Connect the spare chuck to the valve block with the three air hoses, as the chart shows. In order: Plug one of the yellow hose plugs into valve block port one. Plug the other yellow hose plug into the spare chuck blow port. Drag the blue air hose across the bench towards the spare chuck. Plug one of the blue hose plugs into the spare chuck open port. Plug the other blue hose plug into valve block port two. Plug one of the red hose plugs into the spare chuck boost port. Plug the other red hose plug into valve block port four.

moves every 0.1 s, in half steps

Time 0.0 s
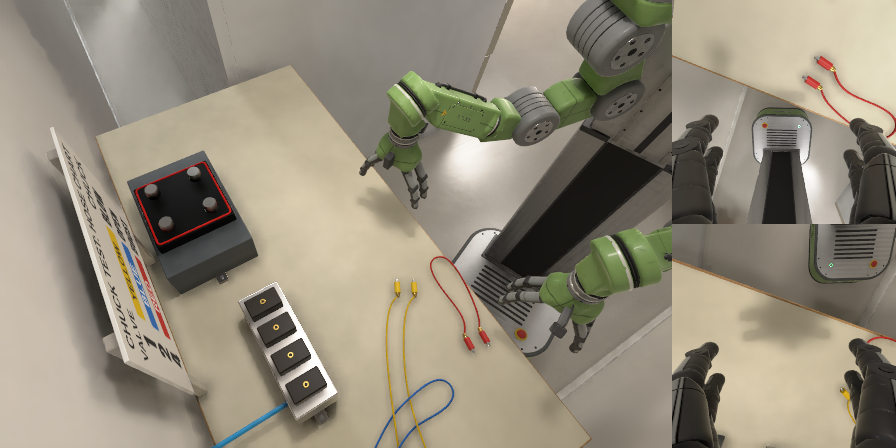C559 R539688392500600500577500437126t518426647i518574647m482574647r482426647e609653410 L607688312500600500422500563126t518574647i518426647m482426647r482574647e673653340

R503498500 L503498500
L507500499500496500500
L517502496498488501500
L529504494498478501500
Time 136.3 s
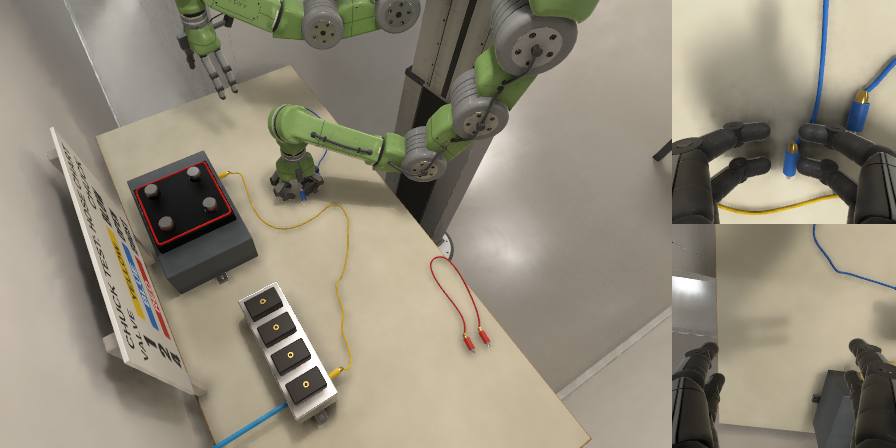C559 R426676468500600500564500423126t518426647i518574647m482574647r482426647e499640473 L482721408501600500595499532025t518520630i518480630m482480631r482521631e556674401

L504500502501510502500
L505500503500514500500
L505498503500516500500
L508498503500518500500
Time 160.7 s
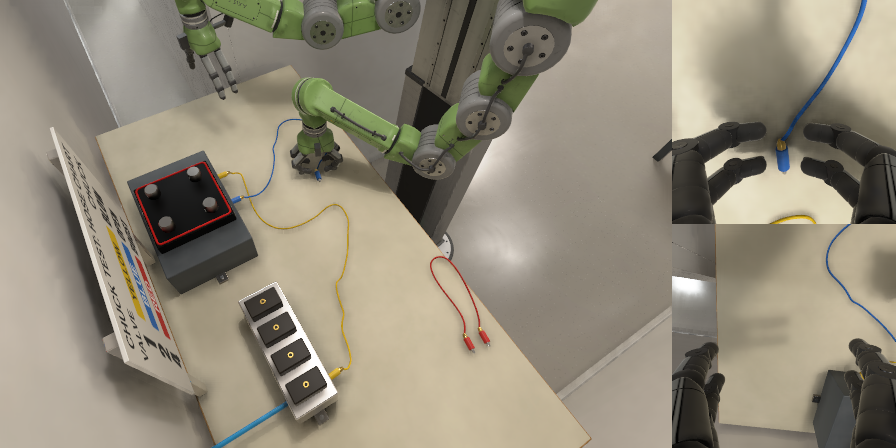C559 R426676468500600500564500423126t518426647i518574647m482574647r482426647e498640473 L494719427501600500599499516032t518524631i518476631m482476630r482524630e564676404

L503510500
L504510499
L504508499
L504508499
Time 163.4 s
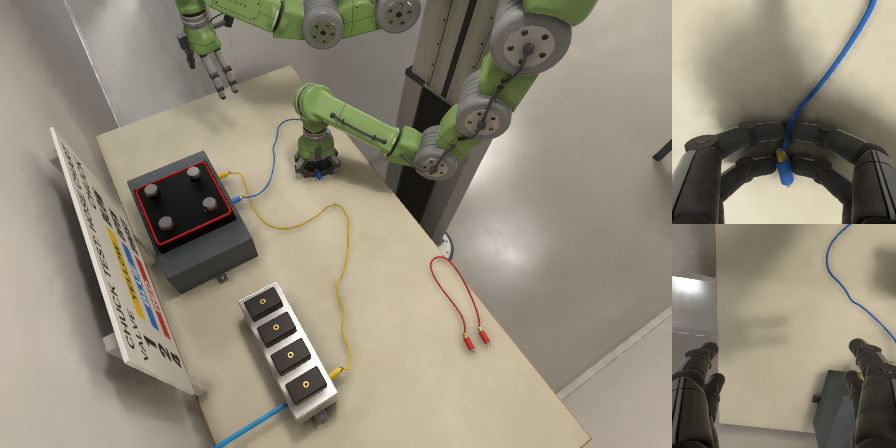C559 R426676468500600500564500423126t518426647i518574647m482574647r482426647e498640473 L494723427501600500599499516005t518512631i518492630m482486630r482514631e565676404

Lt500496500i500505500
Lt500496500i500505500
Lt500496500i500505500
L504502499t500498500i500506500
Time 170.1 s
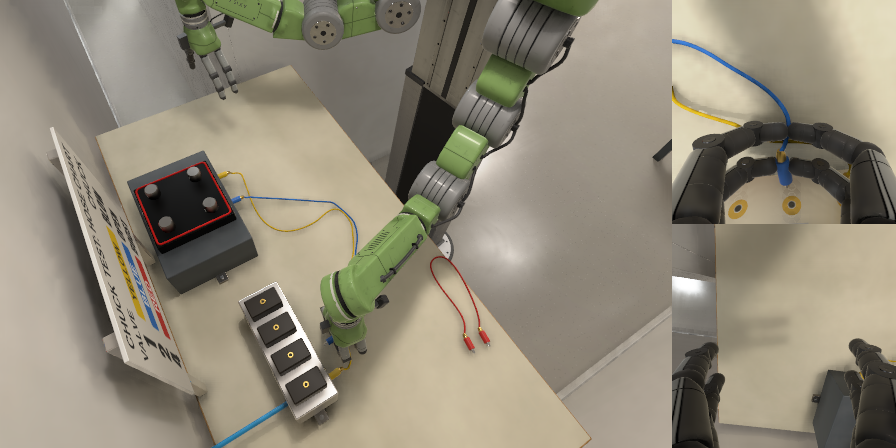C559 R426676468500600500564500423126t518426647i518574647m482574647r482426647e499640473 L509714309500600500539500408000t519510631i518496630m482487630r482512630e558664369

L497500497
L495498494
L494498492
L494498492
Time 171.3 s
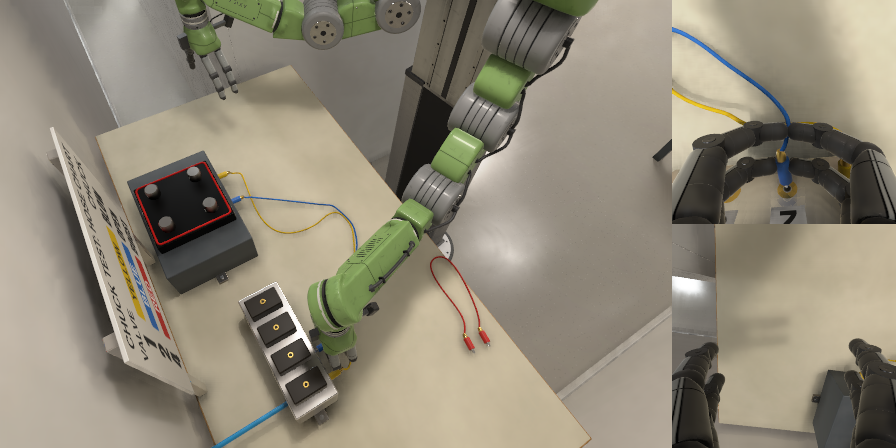C559 R426676468500600500564500423126t518426647i518574647m482574647r482426647e499640473 L504714306500600500539500408000t519510631i518496630m482487630r482512629e554661365

L497498500
L499498498
L497500497
hold
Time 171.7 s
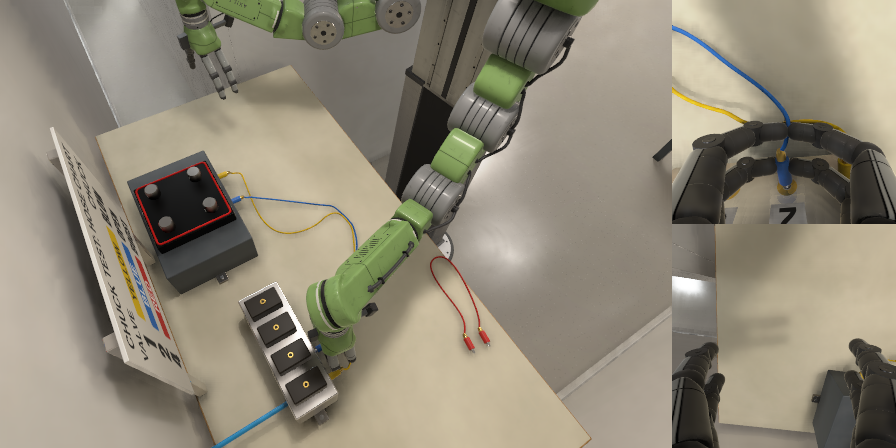C559 R426676468500600500564500423126t518426647i518574647m482574647r482426647e499640473 L504714305500600500539500408000t519510631i518496630m482487630r482512629e554661364

L501498502
hold
hold
hold
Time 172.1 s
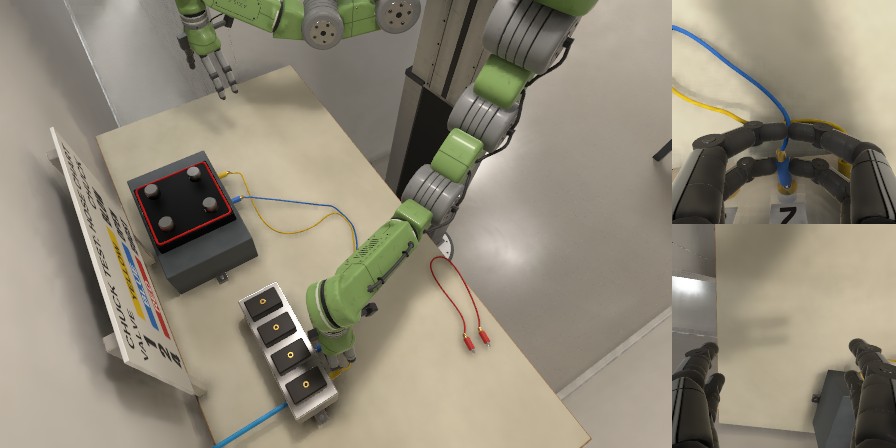C559 R426676468500600500564500423126t518426647i518574647m482574647r482426647e499640473 L504714305500600500539500408000t519510631i518496630m482487630r482512629e554661365

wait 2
Li500510494r500492496
L500498500t500494496m500508496
L499498498t500494497i500509495r500493497
L499498498500498500500t500495497i500508496m500507497r500494498
L500498497500496500500
L500498497500494500500
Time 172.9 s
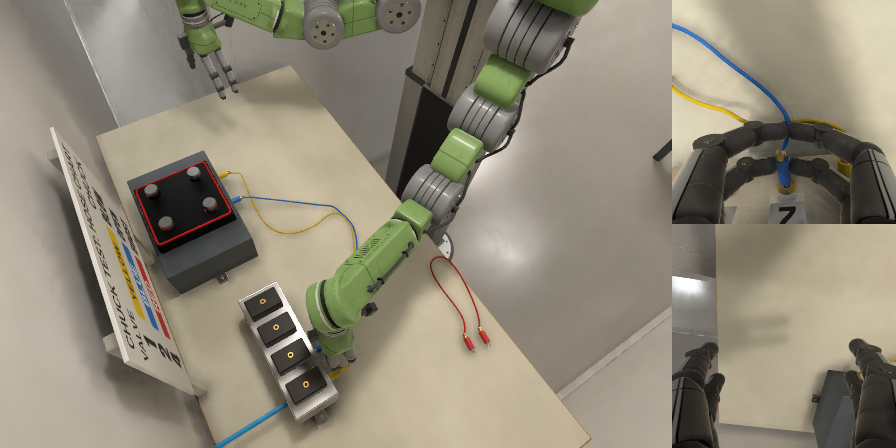C559 R426676468500600500564500423126t518426647i518574647m482574647r482426647e499640473 L504713305500600500540500409000t519510631i518496631m482487630r482512630e553661364

L500498497500494500500m500507497
L500498497500496500500i500507496r500495497
L499498496500494500500m500507497
L499498496500494500500
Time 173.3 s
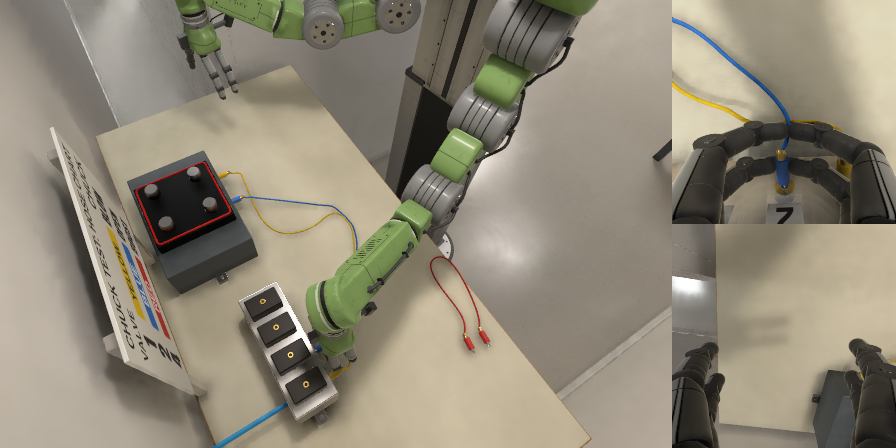C559 R426676468500600500564500423126t518426647i518574647m482574647r482426647e499640473 L504714305500600500544500410000t519510631i518496631m482486631r482511629e553661364

L500498497500494500500
hold
Lr500496498
hold
hold
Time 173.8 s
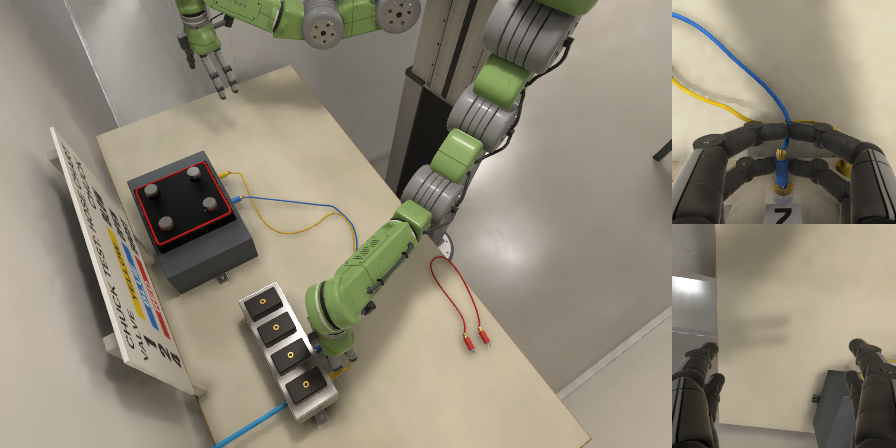C559 R426676468500600500564500423126t518426647i518574647m482574647r482426647e499640473 L504714305500600500546500411000t519510631i518496631m482486631r482511629e553661364

L500496494m500508496r500495498
Li500508495
hold
L500494497
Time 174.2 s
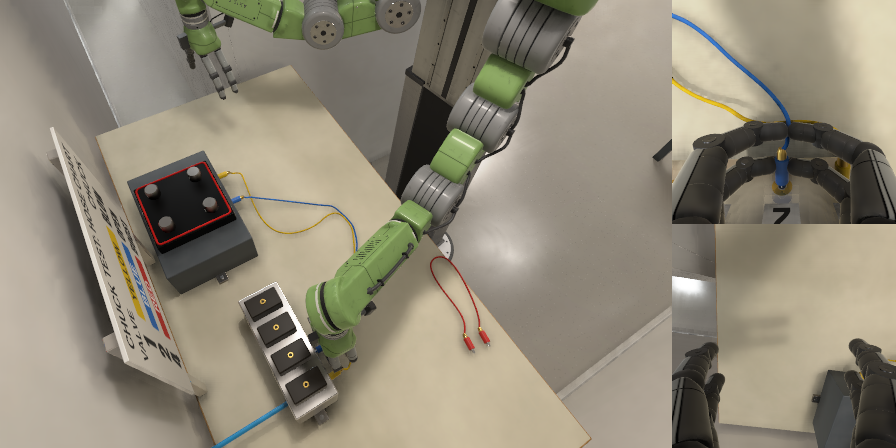C559 R426676468500600500564500423126t518426647i518574647m482574647r482426647e499640473 L504714305500600500546500411000t519510631i518496631m482486631r482511629e553661364

hold
L499494496
hold
hold
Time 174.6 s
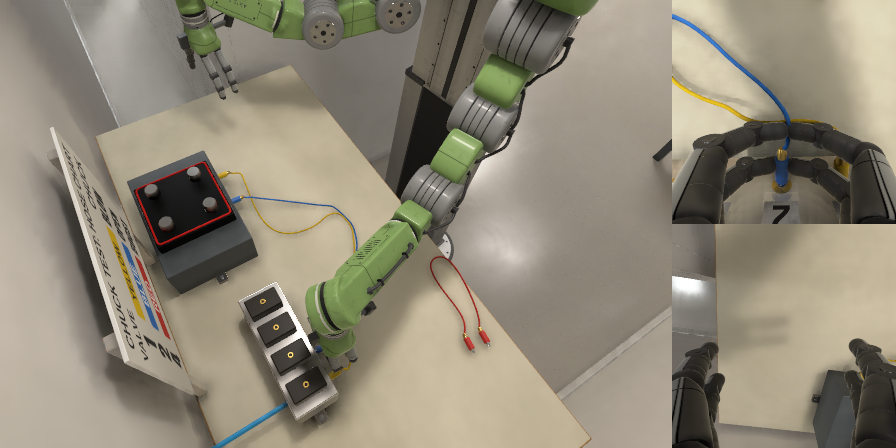C559 R426676468500600500564500423126t518426647i518574647m482574647r482426647e499640473 L504713305500600500546500411000t519510631i518496631m482486631r482511630e553661364

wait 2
Lt500492495i500511493m500512494r500491495
L499496498t500489493i500516489m500516490r500486492
Lt500488493m500517490
Li500516489
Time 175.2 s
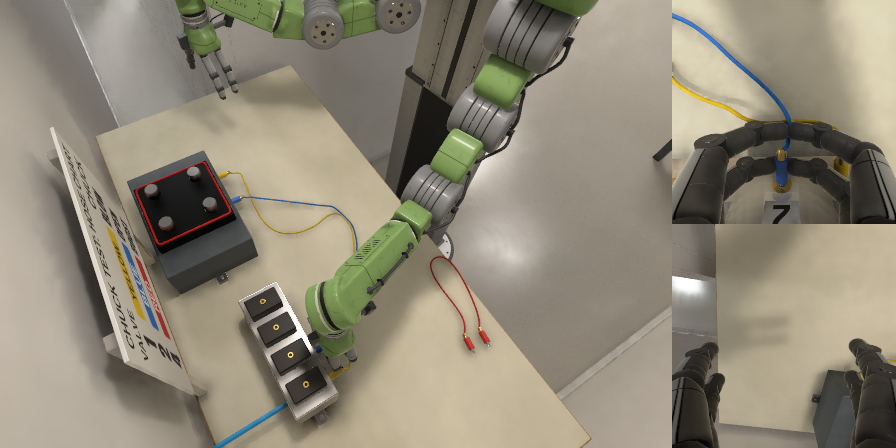C559 R426676468500600500564500423126t518426647i518574647m482574647r482426647e499640473 L504713305500600500546500411000t519509630i518497630m482487630r482510629e553661364

hold
Lr500486492
L497496497i500516489
hold
L496496495m500517490
hold
L493496495
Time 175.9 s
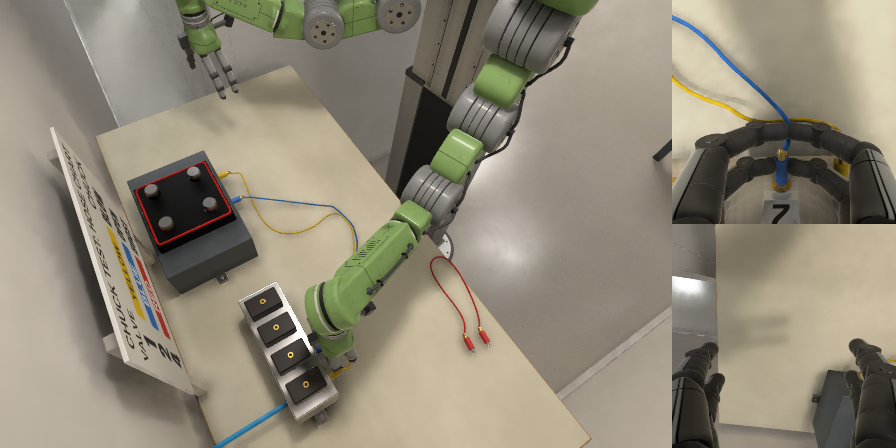C559 R426676468500600500564500423126t518426647i518574647m482574647r482426647e499640473 L503713305500600500546500411000t519508630i518497630m482487630r482510629e553660363

hold
L495496494
L495498494
hold
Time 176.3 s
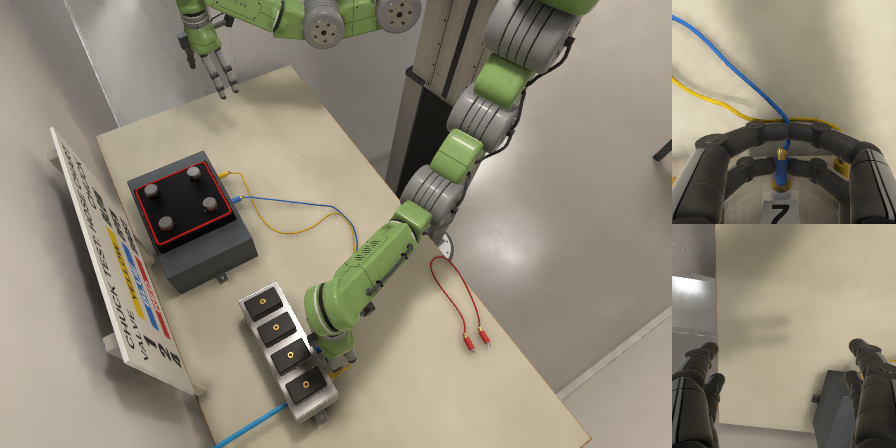C559 R426676468500600500564500423126t518426647i518574647m482574647r482426647e498640473 L503714304500600500546500411000t519508630i518497630m482487630r482510629e553660363

L492496494
hold
L491496492
hold
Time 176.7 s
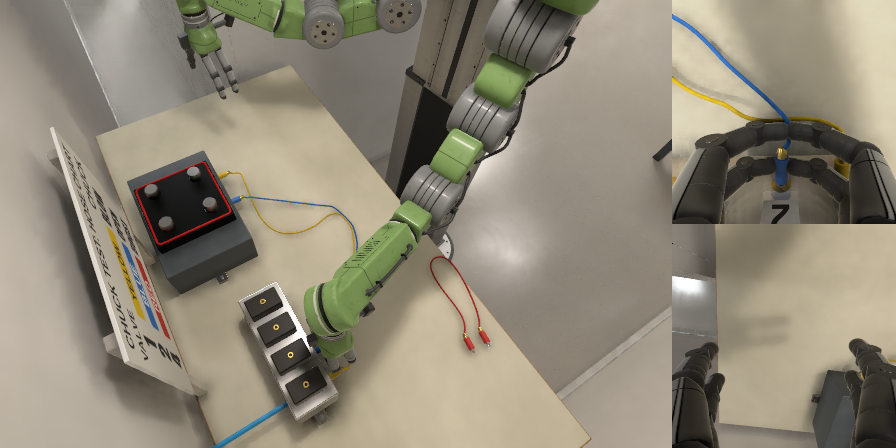C559 R426676468500600500564500423126t518426647i518574647m482574647r482426647e498640473 L503714304500600500546500411000t519508630i518498630m482487630r482510629e552660363

L489494493
L488494492
L488496492
L489498493
